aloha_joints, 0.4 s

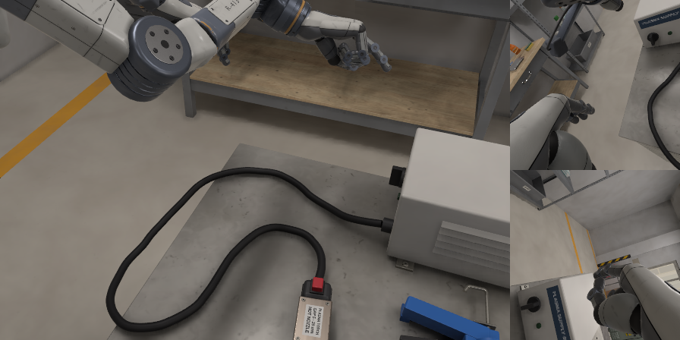R joints 44 19 -53 74 -15 -76 46, 600 -200 256, 20 -53 -83, 95 -9 29, 0, tips 32 78 94, 29 110 121, 5 40 64, -10 38 59, -22 38 54. L joints 22 13 -55 116 -5 -97 56, 384 0 237, 0 0 -100, -100 0 0, 96, tips 15 12 123, 21 -106 124, 4 -106 125, -13 -107 122, -28 -104 102. Torso joints 778. Camera 141 -817 693, 31 70 -64, 91 -41 0
[0.383, 0.234, -0.965, 2.032, -0.087, -1.691, 0.971, 1.00, 0.015, 0.012, 0.123, 0.021, -0.106, 0.124, 0.004, -0.106, 0.125, -0.013, -0.107, 0.122, -0.028, -0.104, 0.102, 0.771, 0.332, -0.931, 1.296, -0.260, -1.329, 0.800, 0.00, 0.032, 0.078, 0.094, 0.029, 0.110, 0.121, 0.005, 0.040, 0.064, -0.010, 0.038, 0.059, -0.022, 0.038, 0.054, 0.778]

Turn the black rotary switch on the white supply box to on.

[0.382, 0.235, -0.966, 2.031, -0.088, -1.689, 0.972, 1.00, 0.015, 0.012, 0.123, 0.021, -0.106, 0.124, 0.004, -0.106, 0.125, -0.013, -0.107, 0.122, -0.028, -0.104, 0.102, 0.775, 0.335, -0.939, 1.292, -0.255, -1.328, 0.806, 0.00, 0.033, 0.078, 0.095, 0.029, 0.111, 0.121, 0.005, 0.040, 0.064, -0.010, 0.038, 0.058, -0.022, 0.038, 0.054, 0.738]
